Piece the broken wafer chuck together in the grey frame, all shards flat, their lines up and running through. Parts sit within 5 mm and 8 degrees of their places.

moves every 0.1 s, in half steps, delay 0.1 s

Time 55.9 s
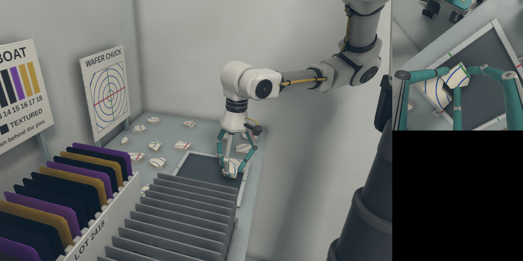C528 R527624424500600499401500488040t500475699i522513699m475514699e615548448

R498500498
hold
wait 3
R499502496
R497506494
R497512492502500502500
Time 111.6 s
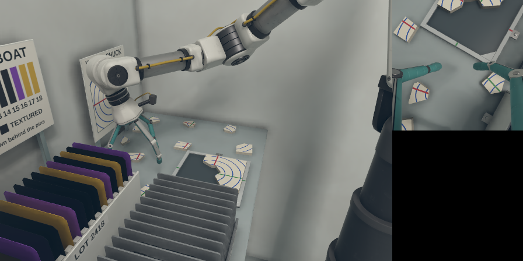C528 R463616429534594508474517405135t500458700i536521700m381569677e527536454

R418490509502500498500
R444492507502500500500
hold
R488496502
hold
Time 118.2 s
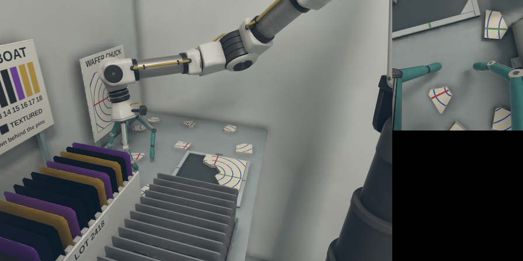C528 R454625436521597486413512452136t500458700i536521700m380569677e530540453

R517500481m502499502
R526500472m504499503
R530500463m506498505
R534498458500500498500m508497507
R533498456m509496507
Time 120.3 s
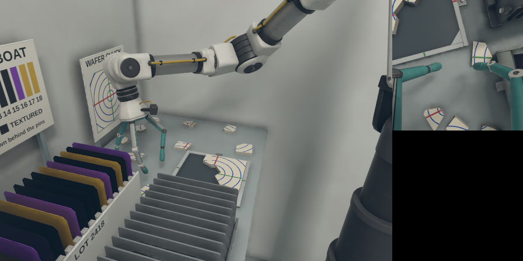C528 R464618423522597486413513452135t500458700i536521700m381569677e538542456

hold
R502498498
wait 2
R498496511500504500500
R494498527500508500500
R485498557500516500500
R479500582500522502500
R474498603500526502500
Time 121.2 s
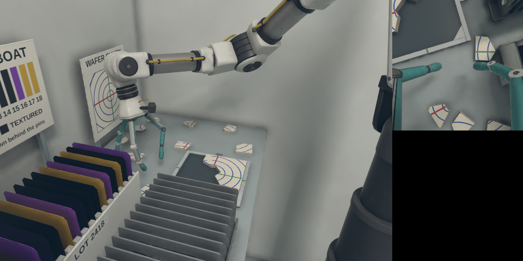C528 R462618428521597485411513457135t500458700i536521700m381569677e538541456

R474498612500528502500
R476498603500526500500
R480500586500524500500
R486498563500518500500
R491498544
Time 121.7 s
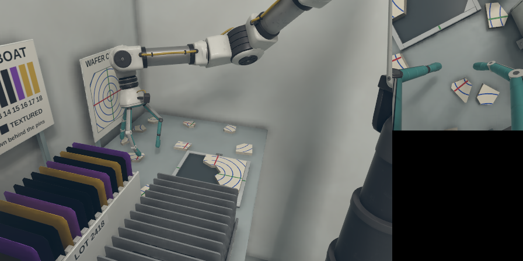C528 R457619446518597481405513472135t500458700i536521700m381569677e536537460

R496496523
hold
hold
hold
R504504499502502500500
R504512499
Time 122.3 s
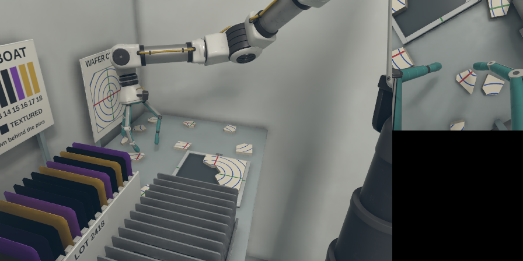C528 R456619452517597481404513476135t500458700i536521700m381569677e535536460

R504522499
R502528502
R504526501
R504518501
R502508500
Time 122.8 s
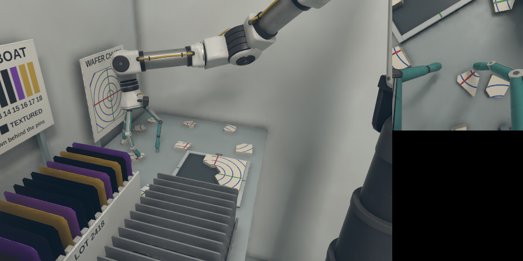C528 R456624453518597481404513477135t500458700i536521700m381569677e534537459

R504504497
R509502494
R515500492
R528498485m501500502
R537498480m503499504
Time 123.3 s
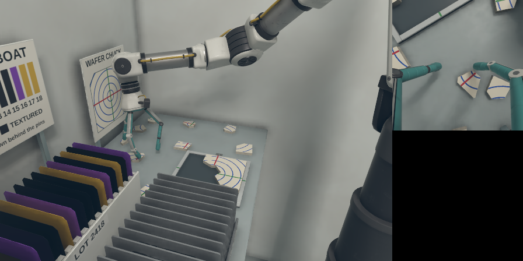C528 R456625452517597482403513477136t500458700i536521700m379570675e535537459

R547498476m506496506
R548498474m504497504
R546498474m495501495
R541498477m494502494
R530498483m496501495
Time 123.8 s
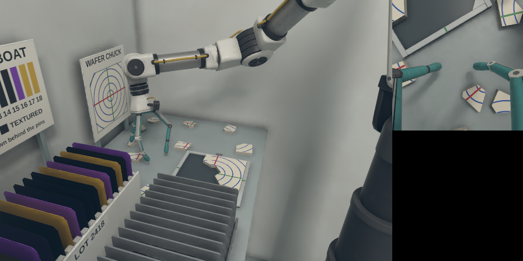C528 R465625448517597482403512477138t500458700i536521700m376571674e543539462

R520494489m501500500
R511480492500500500500m505498504
R507466495m505498505
R506458497
R504458499m502499502
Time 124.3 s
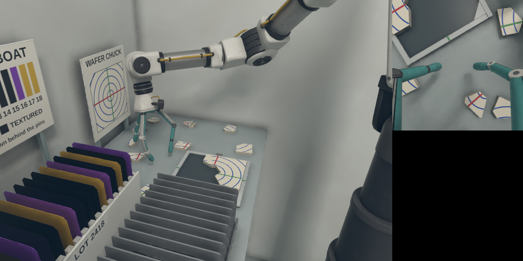C528 R468622446517597482403513477136t500458700i536521700m379570675e547538464

R502470500
hold
hold
hold
hold
R495496497502486500500
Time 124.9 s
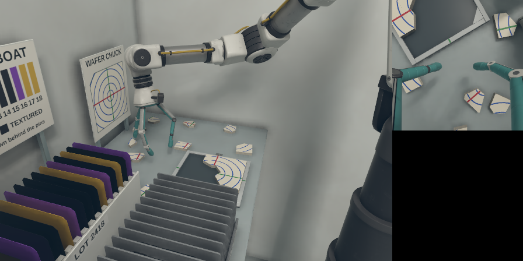C528 R468618446517597482403513477135t500458700i536521700m381569677e547537466

R485494492502470502500
R469492487504444501500
R457490483506420499500
R446488480506400497500
R440486479505390493500
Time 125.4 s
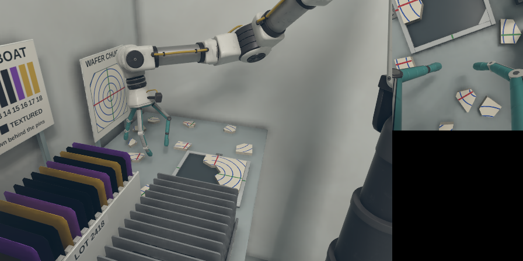C528 R465618445520597486409513460135t500458700i536521700m381569677e540536463

R440486477502386488500
R440486479501388484500
R444486481499400482500
R453488483499414482500
R466490487498436486500
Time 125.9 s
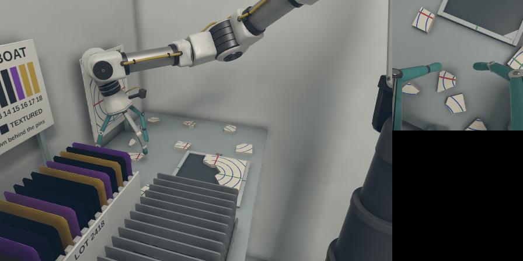C528 R453616443530595508468519407135t500458700i536521700m381569677e521532452

R478492491498456490500
R489494496499474494500
hold
R500496498
hold
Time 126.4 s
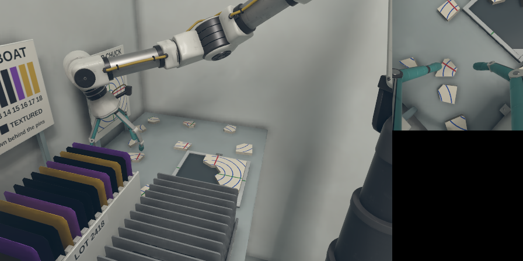C528 R447615442533593517500518402135t500458700i536521700m381569677e513530445

hold
hold
R504506497
R504516497
R504528497500502502500
R504534499
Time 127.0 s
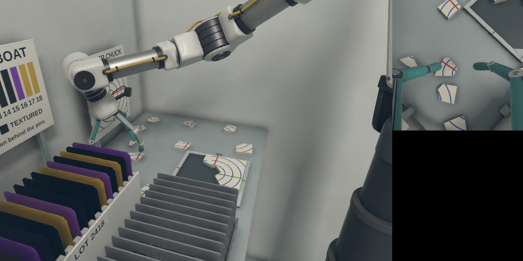C528 R447616442533593517500518402135t500458700i536521700m381569677e513531445

R504530499
R504524499
hold
R506510499502500500500
R506506501
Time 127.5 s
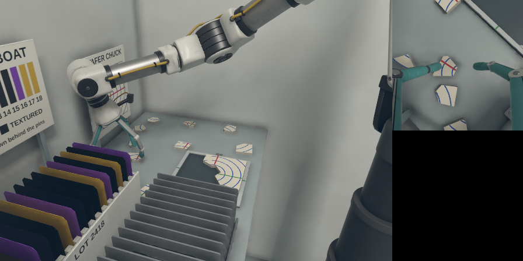C528 R447621442531594516499518402135t500458700i536521700m381569677e514532444

R511504504
R515504508m499500501
R520502511
R520502509m502497503
R515500508m496500497
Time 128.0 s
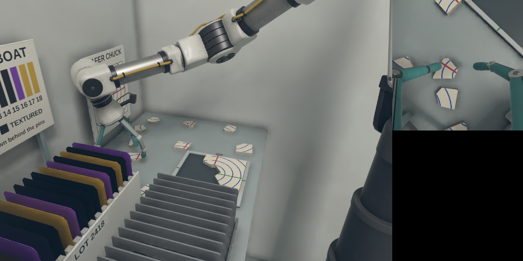C528 R449621443530594517499518402138t500458700i536521700m377572674e516532446

R513486506m493502493
R511470504
R506458501m493503493
R504456497m494504493
R504468497m500502499
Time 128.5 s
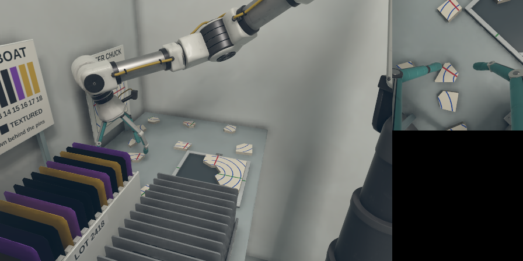C528 R450618444532593518499519402143t500458700i536521700m370573668e517532448

Rm506498506
hold
Rm504497505
Rm503498503
Rm502499501
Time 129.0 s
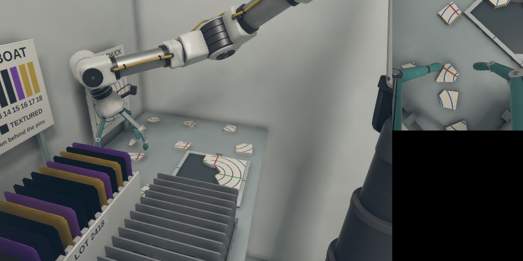C528 R450615444533593518499519402140t500458700i536521700m375572672e517531449

R502496498m497502496
R497496494
R490496489500498498500m493504493
R488496488m493504493
R488496488m494504493
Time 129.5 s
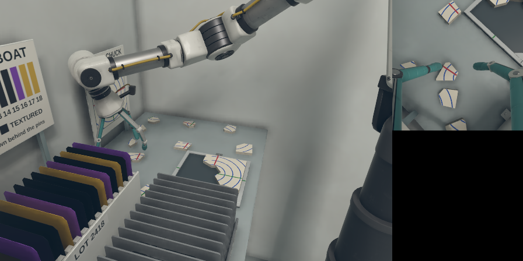C528 R449615443533593518500519402138t500458700i536521700m377571675e516531448

Rm498501498
R497494494m502499502
Rm505497505
R502496498m502499502
Rm502499502
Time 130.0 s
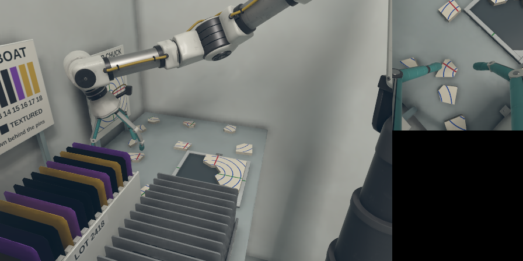C528 R448614442533593518500519402138t500458700i536521700m377571674e514530445

Rm503498502
Rm502499502
R504502499m502499501
R504508499
R504520499
R504528499
R504532499500502502500
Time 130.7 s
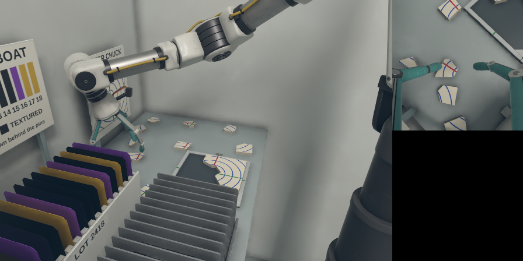C528 R448617442533593518500519402135t500458700i536521700m380569677e513531445

R502528500
R504522499
R504514499
R504512499m500499501
hold
